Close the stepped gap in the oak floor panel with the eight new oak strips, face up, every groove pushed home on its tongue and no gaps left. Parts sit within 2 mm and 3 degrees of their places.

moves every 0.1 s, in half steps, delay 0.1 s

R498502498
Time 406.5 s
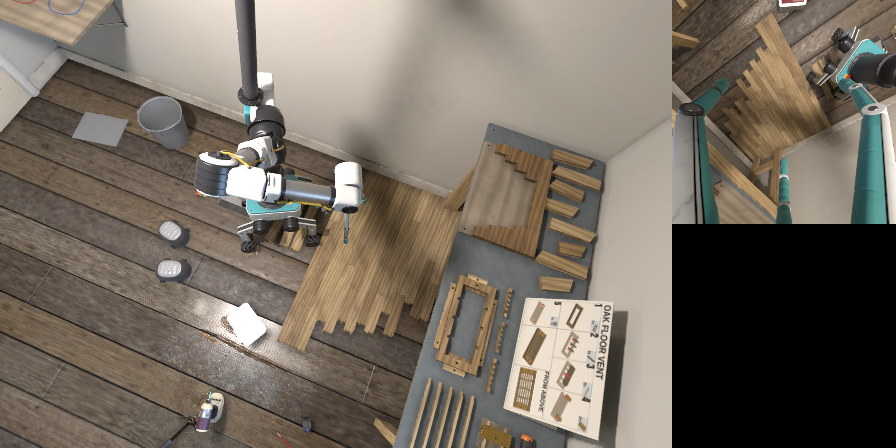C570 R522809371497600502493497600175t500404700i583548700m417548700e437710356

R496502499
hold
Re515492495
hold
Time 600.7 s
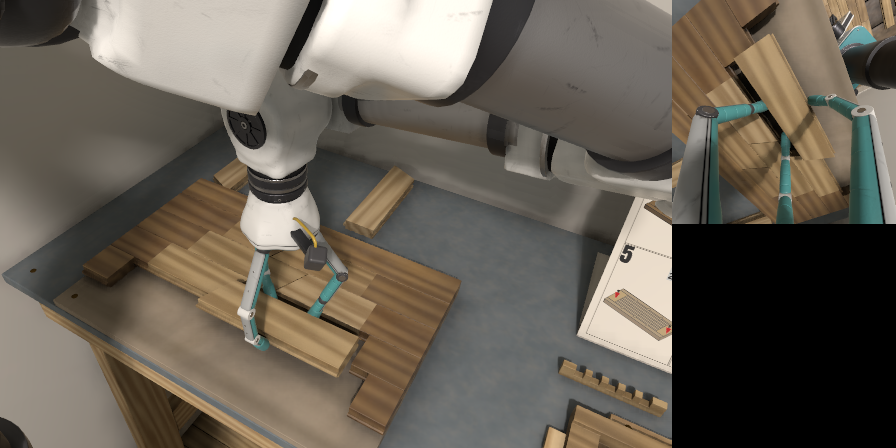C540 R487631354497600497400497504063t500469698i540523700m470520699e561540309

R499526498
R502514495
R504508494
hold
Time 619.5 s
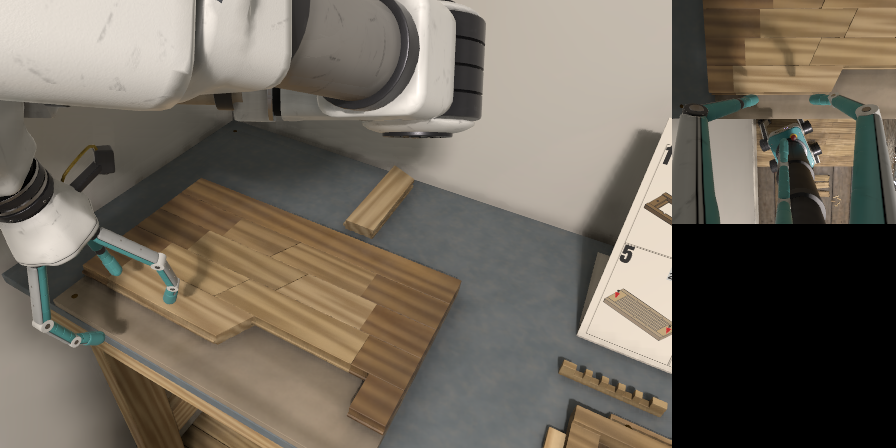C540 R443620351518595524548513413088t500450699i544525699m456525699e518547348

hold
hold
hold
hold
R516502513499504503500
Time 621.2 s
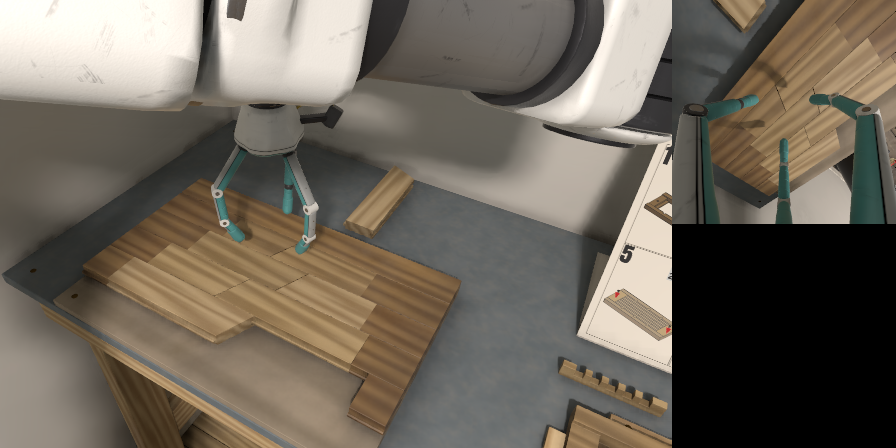C540 R486622388502600496466497406088t500450699i544525699m456525699e544533326

R611496594502570499500
R611494594502570499500
R610496592501568497500
R609498588501562497500
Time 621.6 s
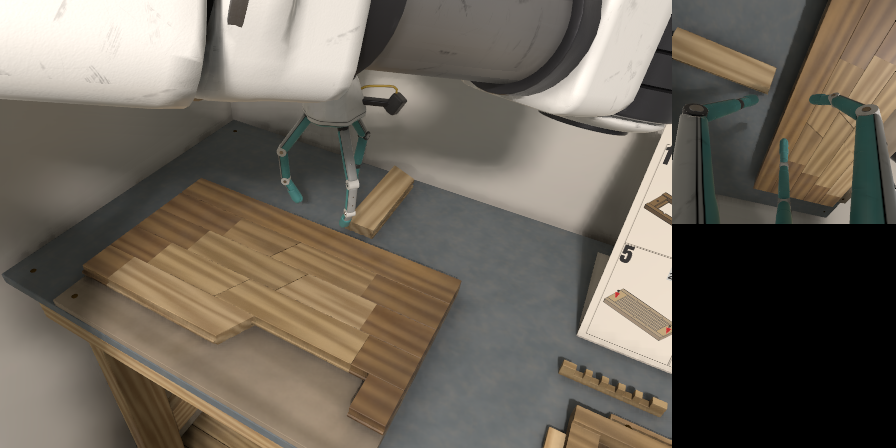C540 R505621404500600496431497428088t500450699i544525699m456525699e543532328

R602500582501552497500
R588504572502536499500
R571508561502522499500
R548514544
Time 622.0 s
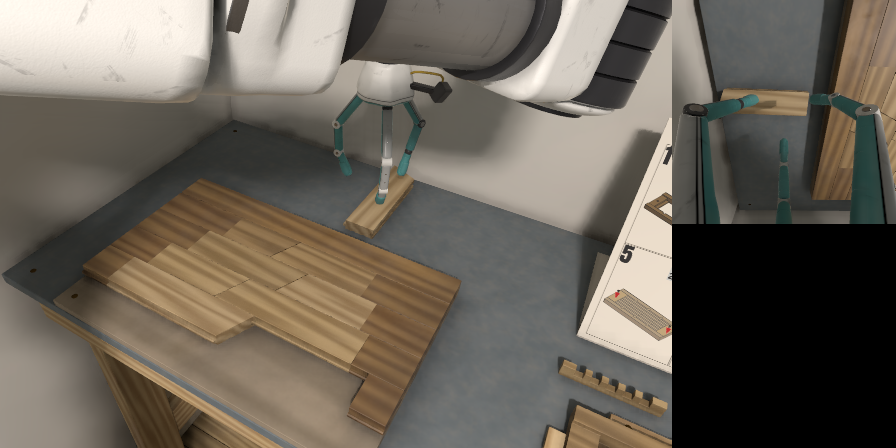C540 R521621418498600495413496451088t500450699i544525699m456525699e539532334

R529516528
R513512512
hold
R500502500
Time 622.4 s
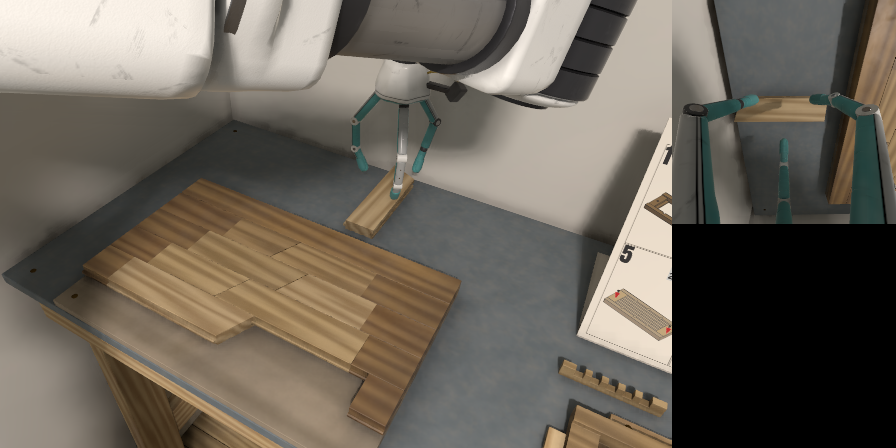C540 R527624423498600496411496454088t500450699i544525699m456525699e535533338

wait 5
R497498499
hold
hold
R499522498
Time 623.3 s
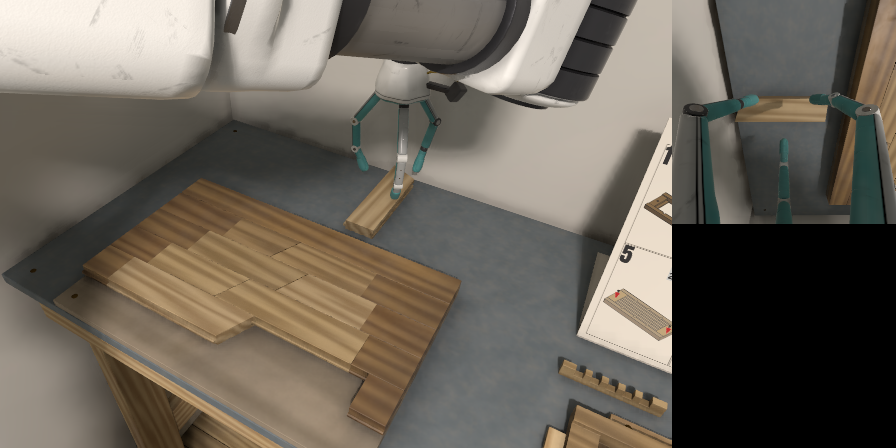C540 R527623424499600496412497453088t500450699i544525699m456525699e535533338

R499544498
R499564496
R499566498502502499500
R497556499
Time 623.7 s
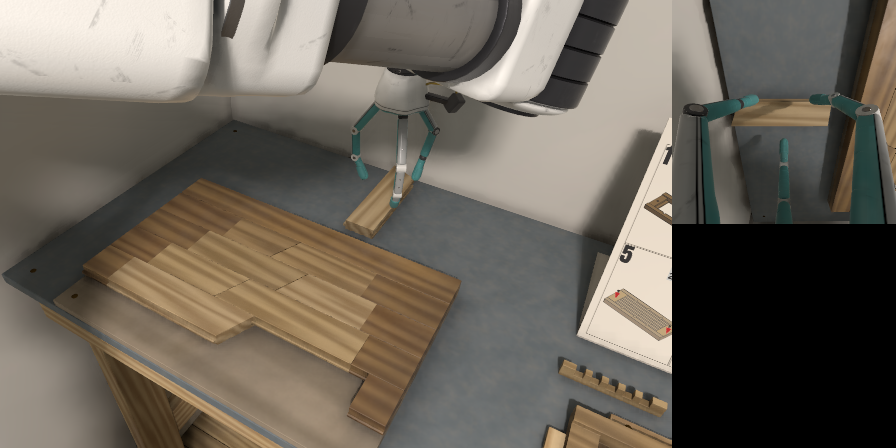C540 R527629423499600496412497453088t500450699i544525699m456525699e534535339

R498544501
R500528500
R500522500
R499512498
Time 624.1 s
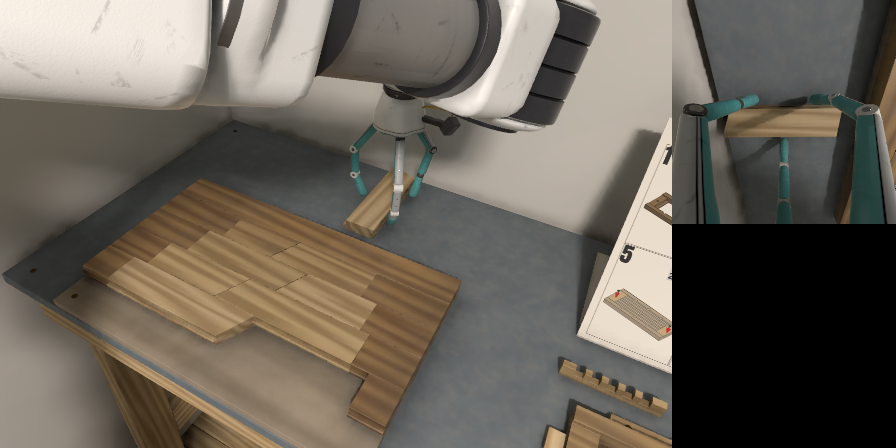C540 R527637424499600497411497454088t500450699i544525699m456525699e531539340

hold
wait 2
R498500501
R498498501
hold
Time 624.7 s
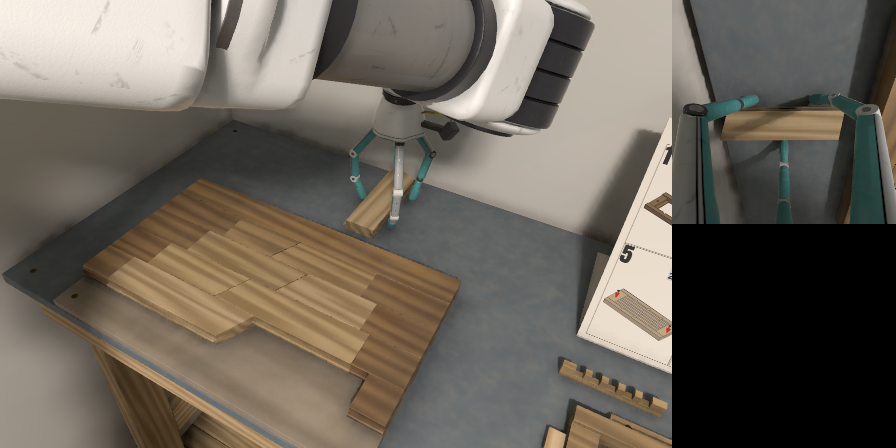C540 R527639424499600497411497454088t500450699i544525699m456525699e531540340

hold
R498500501
hold
hold
Rt500513500i489494500m511494500
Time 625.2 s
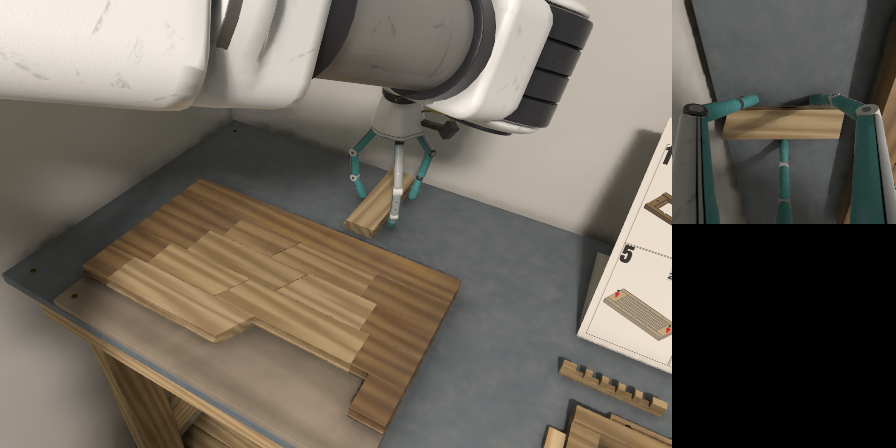C540 R527639424499600497411497454088t500450699i544525699m456525699e531540340

Rm511494502
Rm518490497
Rt500504500i494498500m518489497
Rt500506500i492498500
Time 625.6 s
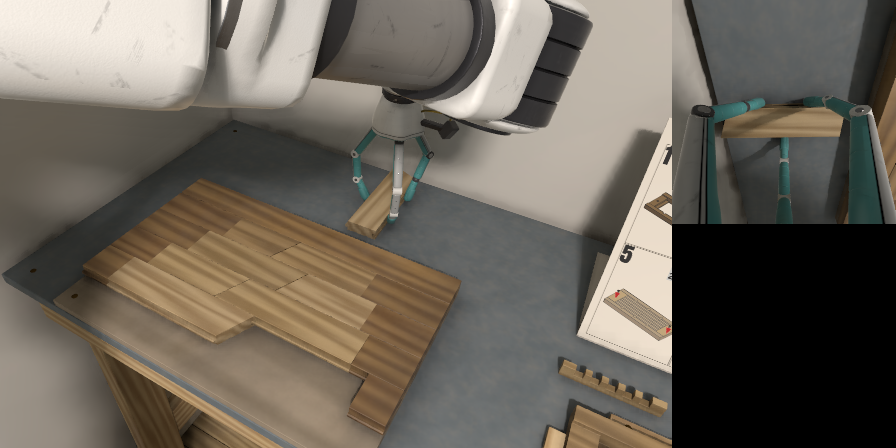C540 R527639424499600497411497454070t500460700i537519699m464521700e531540340

Rt500508500i488499500
Rt500510499i485500499
Rt500511498i483501498
Ri482503497
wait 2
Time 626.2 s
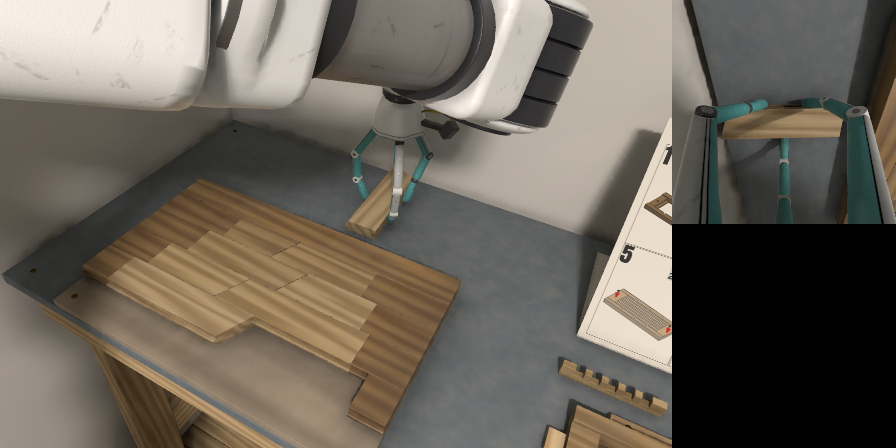C540 R527639424499600497411497454065t500465699i532519700m461522700e531540340

R498480501
R497454499499498498500
R492418484499490498500
R481400460500480500500
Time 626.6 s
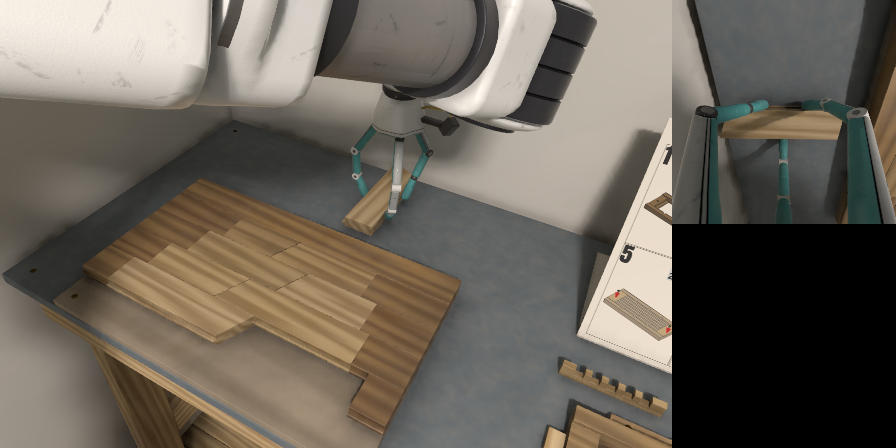C540 R527636424499600497411497454065t500466699i530520700m460522700e532538340

R466418425500462500500
R454454396500446500500
R445488377498434501500
R440502375498430501500
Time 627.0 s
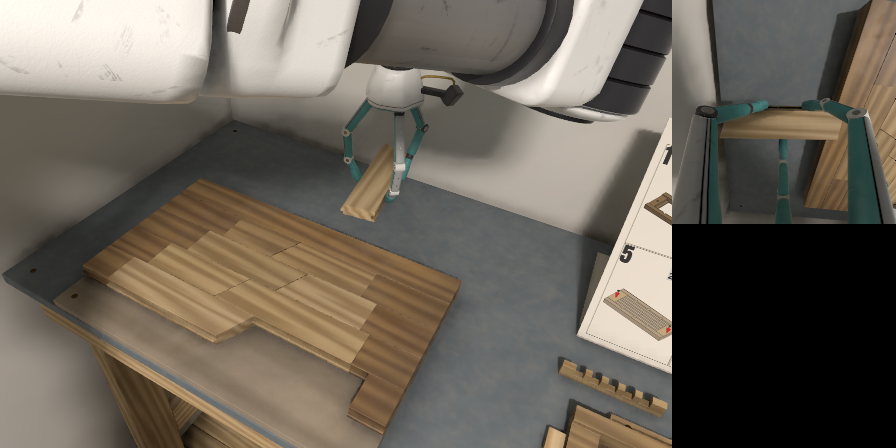C540 R523622414500600497421499438065t500466699i530520700m459522700e542532330

R441506379498428501500
R442506381498428501500
R443508378498428501500
R443508374498428501500e535466428
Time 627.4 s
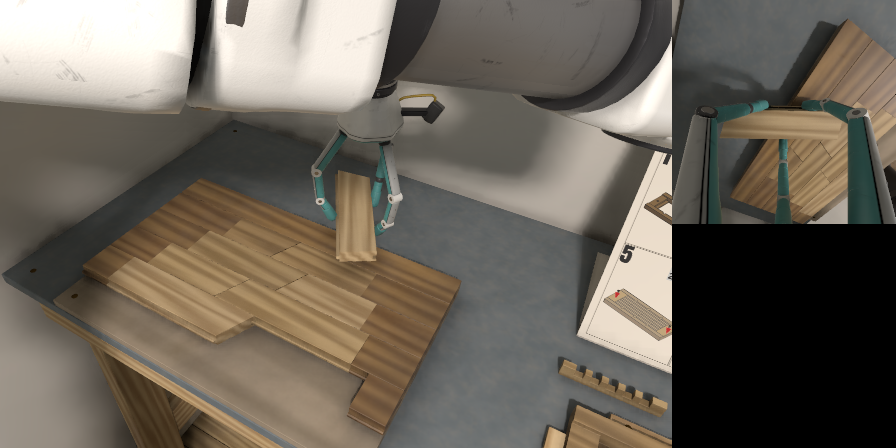C540 R514622393502600498454499411065t500466699i530520700m459522700e550529317

R442508370498428501500e533462428
R442504370498430501500
R443506374496430501500
R445506379496430501500
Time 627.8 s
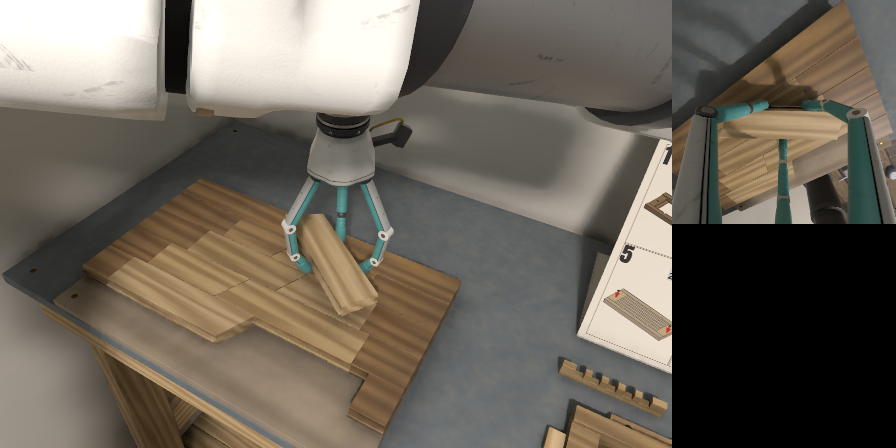C540 R505623372503600499495499400065t500466699i530520700m459522700e555525306

R447508383498432501500
R449508389498440501500
R452510396498456501500
R459510411498472501500
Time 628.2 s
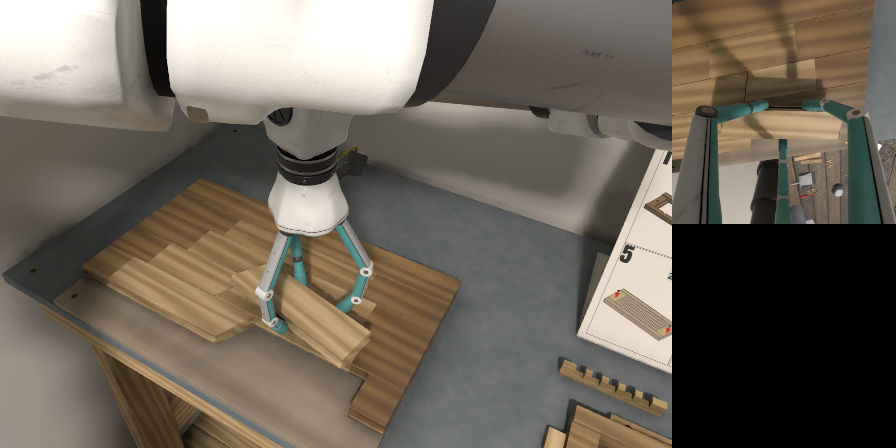C540 R497624352504600499535498406065t500466699i530520700m459522700e557523298

R470516434498486501500
R481516460
R489514481
hold
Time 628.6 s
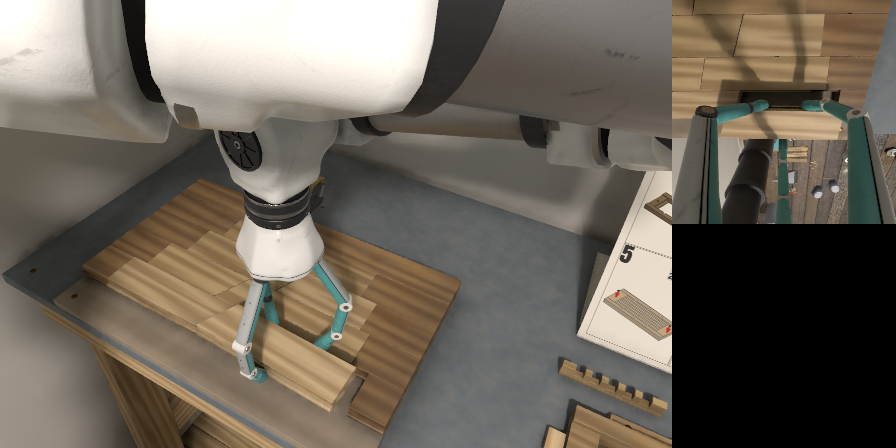C540 R491627340504600499546498411065t500466699i530520700m459522700e558524294

hold
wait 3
R500502500
hold
hold
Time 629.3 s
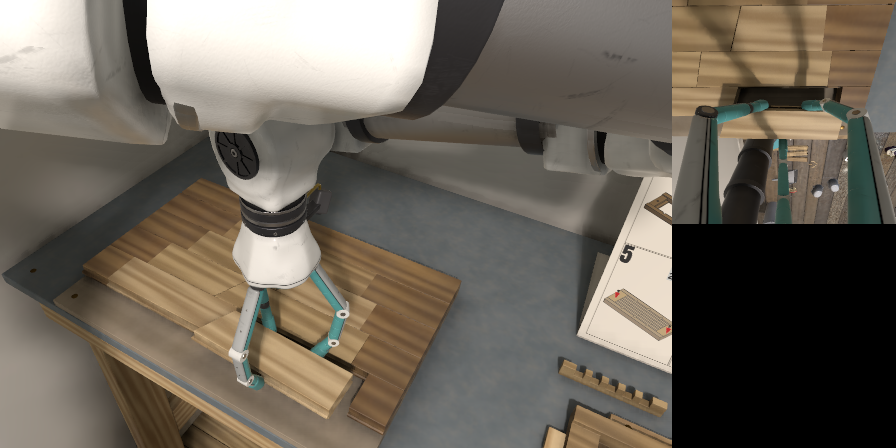C540 R491627339503600499546497411065t500466699i530520700m459522700e558524295

R497502499
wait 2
R499512498500498500500
R503524497
R505536496
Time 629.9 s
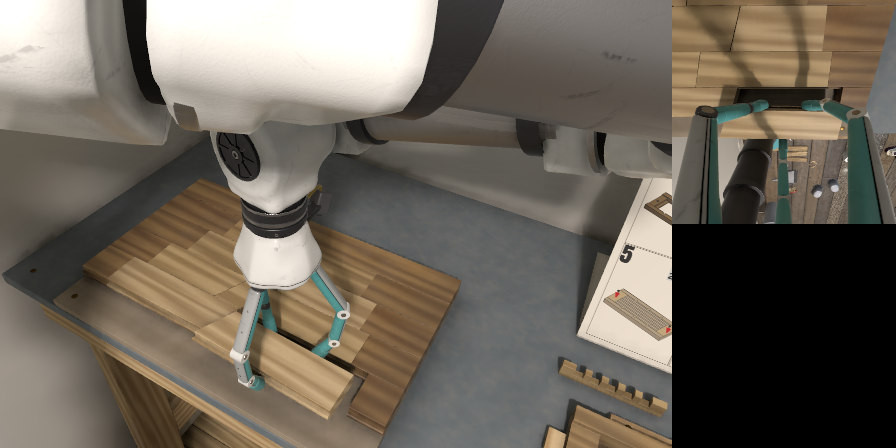C540 R491628339503600499547497412064t500466699i530520700m459522700e558524295

R505542496
R503536497
R503526497502500499500
R505514496
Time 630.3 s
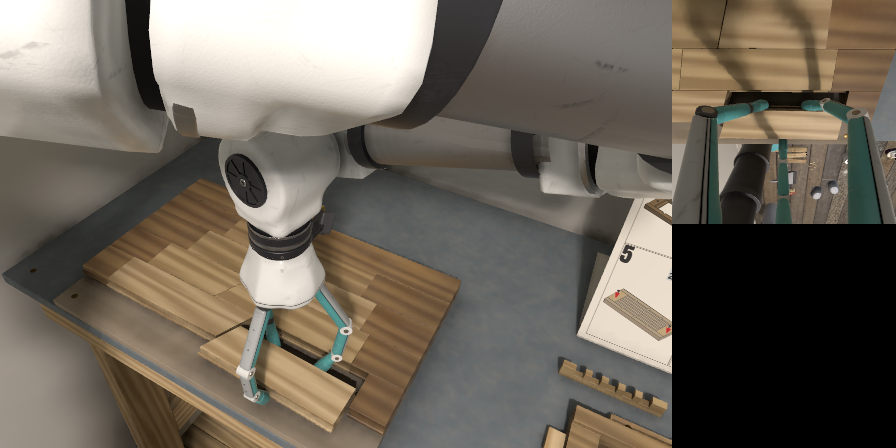C540 R492635338503600499547497412064t500466699i530520700m459522700e557526295

R506508494
hold
R503504497
hold
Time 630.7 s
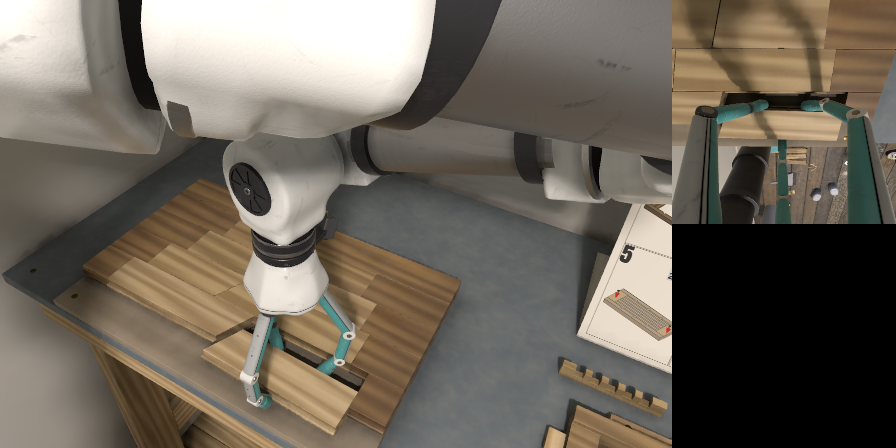C540 R493636338503600499547498412064t500466699i529520699m459520700e557526294

hold
Rt500486500i515508500m502506498
Rt500483500i516509500m503508497
Rt500482501i517510501m503510497
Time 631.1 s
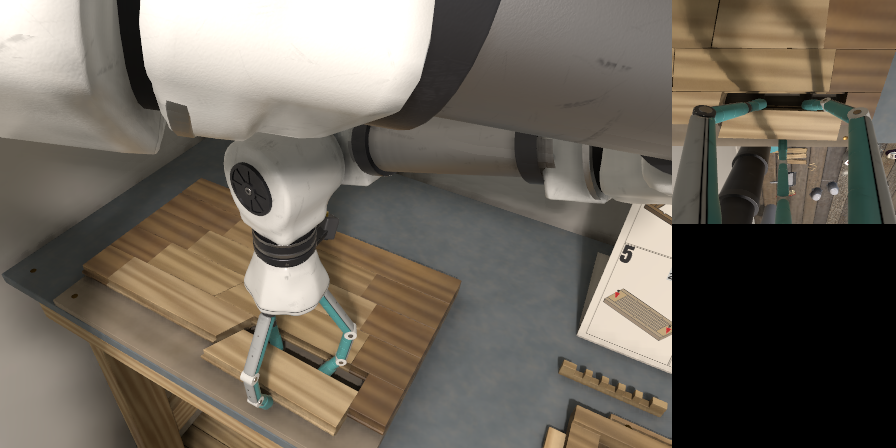C540 R493636338503600499547497412075t500458699i535523699m460524699e557526294

Rt500497500i506504500m500503499
Rt500506500i496498500m498497502
Rt500509500i490494499m498494502
Ri493496500
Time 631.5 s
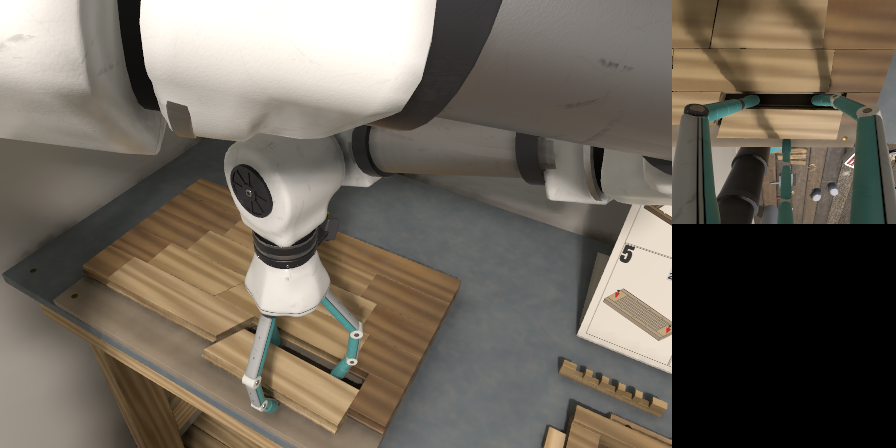C540 R493636338504600499547498412085t500453699i542528699m460527699e557526294

Ri496498500
Ri501500500m500498501
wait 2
R498496494514500491500i501501500m499498500
R498490488526502484500
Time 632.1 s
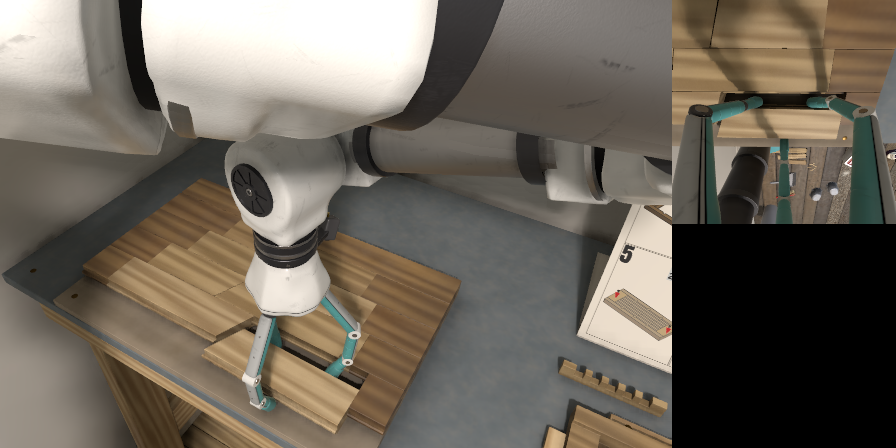C540 R493636338504600499547498412078t500456700i538524699m460524700e557526294

R495486485539502477500m499498499
R493486488539502479500m501499499
R498488501530500483500m501501500
R507492514519500489500
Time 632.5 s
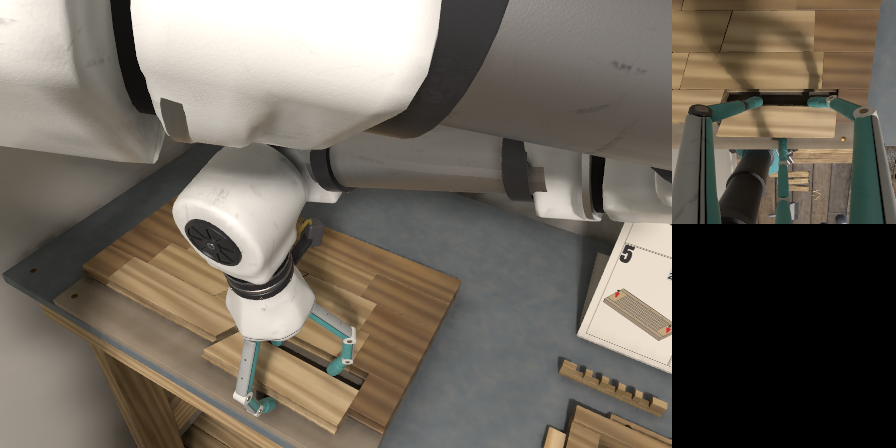C540 R494633337515597519547510412079t500456700i539525699m458522699e557526292

R515498524m502502501
R518502527m503501501
R516504526m504501500
R512502521m504499500
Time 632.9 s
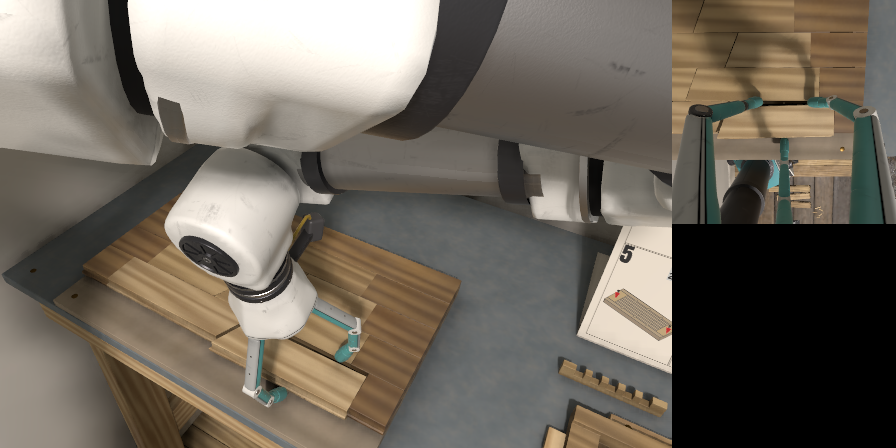C540 R497632342518595525547514413079t500456700i539525699m459525700e557527292

Rm504497499
Rm505495499
Rm508491498
Rm510489498
Rm512488498
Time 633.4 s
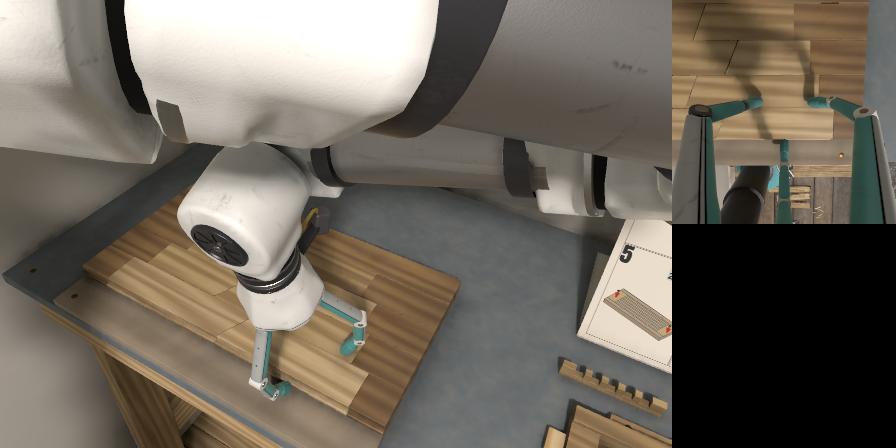C540 R498632343518595524547513413080t500456700i539525699m457525699e558526292

R498502501t500495500i503499501m501499501
R493500492t500489500i508502500m496503501e507474489
R487496481t500485500i512505500m490507501
R487478477t500488500i511506500m488507500
R493456488496500501500m488507500
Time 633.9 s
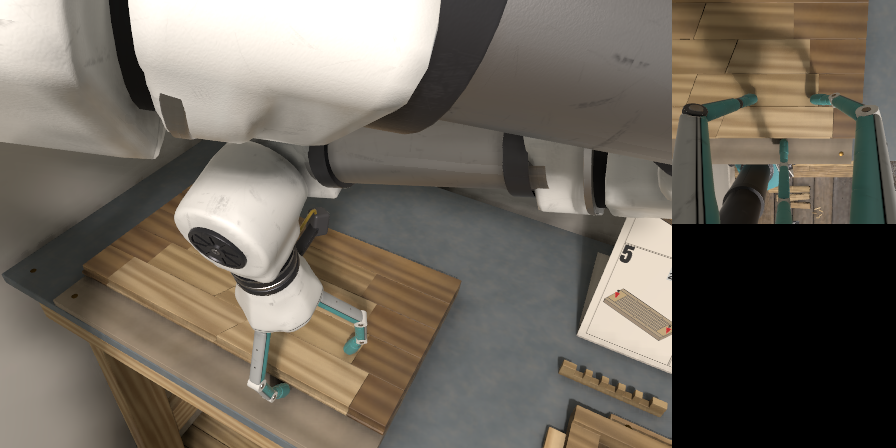C540 R497632343518595525548514413096t500445700i547527700m454527700e558526292

R502424518484500508500m496502500
R507404553468500518500i501500500m502499500
R510404597461500523500
R509418624462500524500m503498500
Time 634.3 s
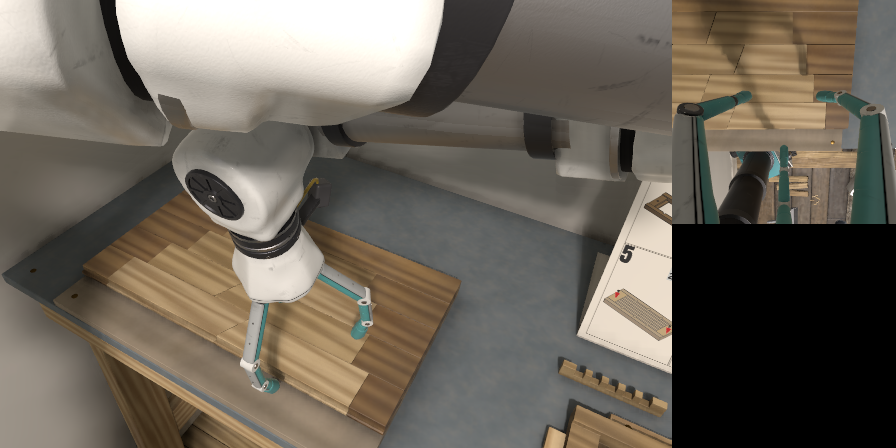C540 R497621343515597517547508412112t500439700i553531700m444532700e559520290

R506434640473500518500
R503442644e480502586
R502442640e478494587
R504442633
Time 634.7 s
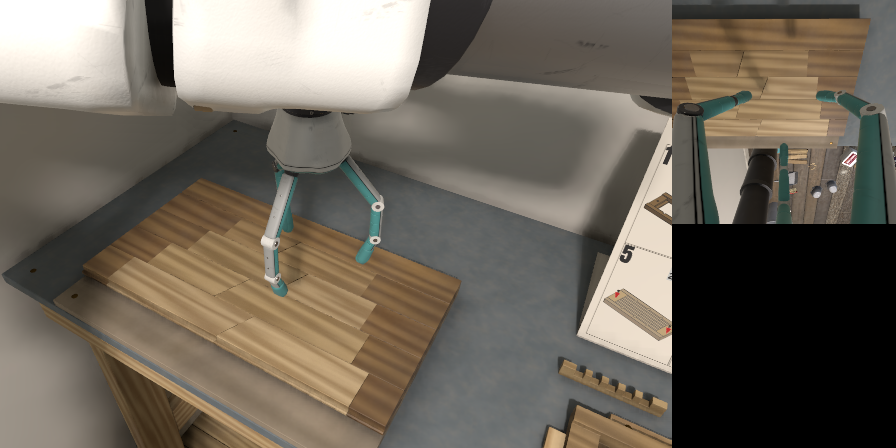C540 R498608364503600499547498412110t500439700i553531700m447531700e557521302

R506450615
R504464594
R503478567
R501486544
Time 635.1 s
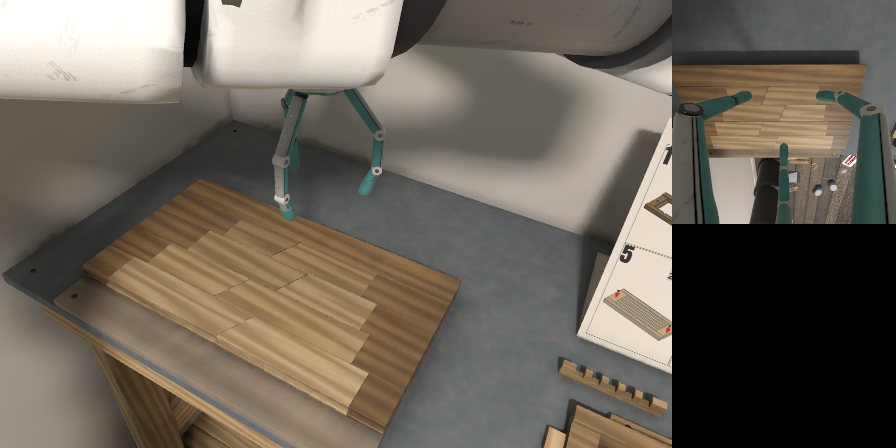C540 R499600385503600498547497412110t500439700i553531700m447531700e552521316

R500494523
R499498509
hold
hold
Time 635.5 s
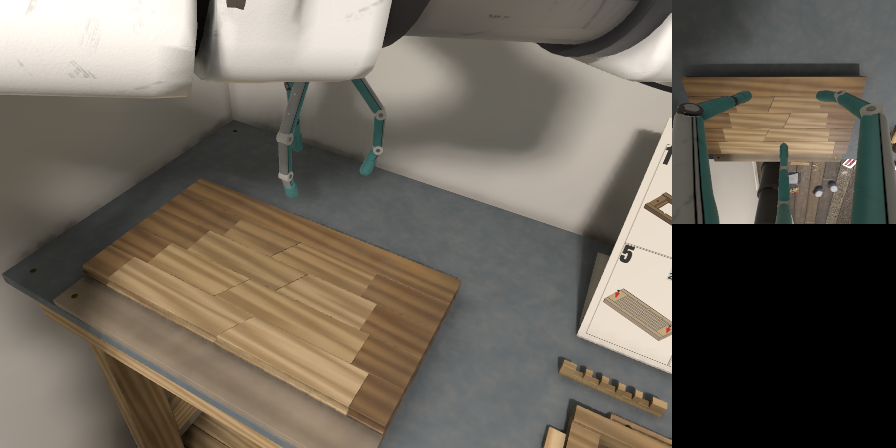C540 R499598391503600499547497412110t500439700i553531700m447531700e550521320

hold
hold
hold
hold
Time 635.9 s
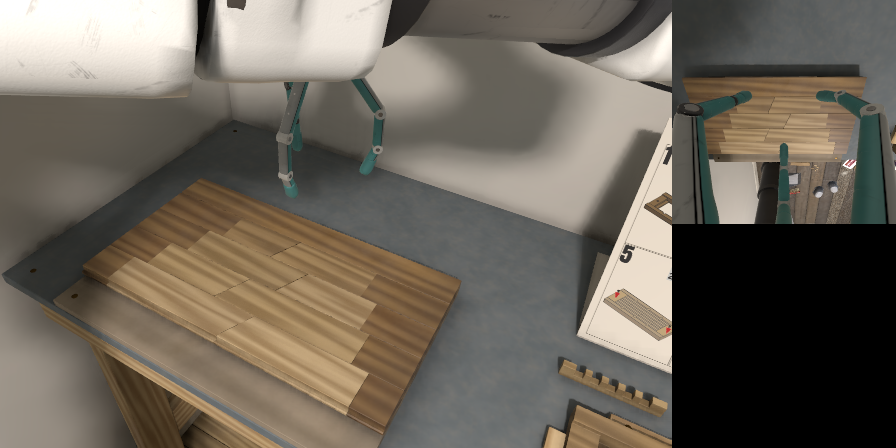C540 R499598391503600499547498412110t500439700i553531700m447531700e550521320

hold
hold
hold
hold
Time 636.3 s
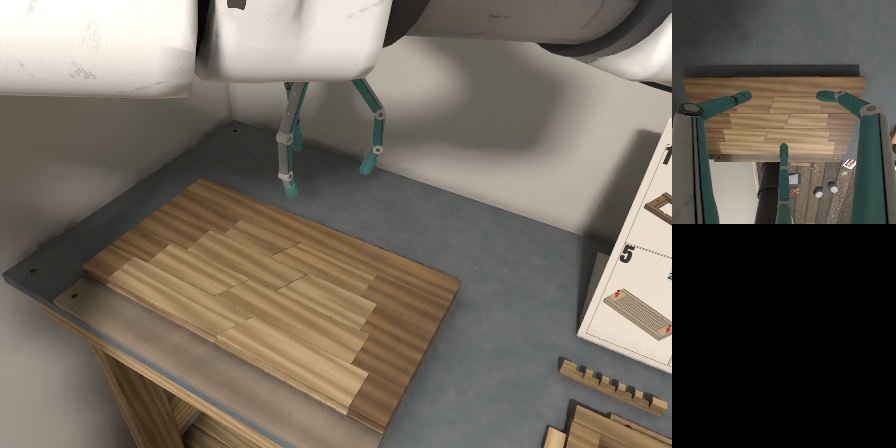C540 R499598391503600499547498412110t500439700i553531700m447531700e550521320

done
